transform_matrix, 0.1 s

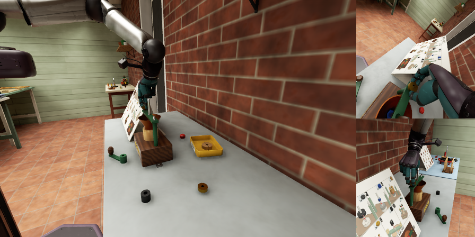R 470 -216 194, 0 0 -100, 32 95 0, 20, tips 15 28 124, 25 63 126, 6 63 125, -10 43 56, -22 42 51. Base. Camera 98 -793 348, 67 68 -31, 71 -71 -2
matrix: -0.948 0.317 -0.001 0.470 0.317 0.948 -0.002 -0.216 0.000 -0.003 -1.000 0.194; gripper: 0.020; thumb: 0.015 0.028 0.124; index: 0.025 0.063 0.126; middle: 0.006 0.063 0.125; ring: -0.010 0.043 0.056; little: -0.022 0.042 0.051
base: 0.000 0.000 0.000

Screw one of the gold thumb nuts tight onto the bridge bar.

matrix: -0.588 0.809 0.000 0.468 0.809 0.588 0.002 -0.216 0.002 0.001 -1.000 0.194; gripper: 0.006; thumb: 0.020 0.048 0.117; index: 0.022 0.051 0.122; middle: 0.006 0.055 0.122; ring: -0.011 0.043 0.056
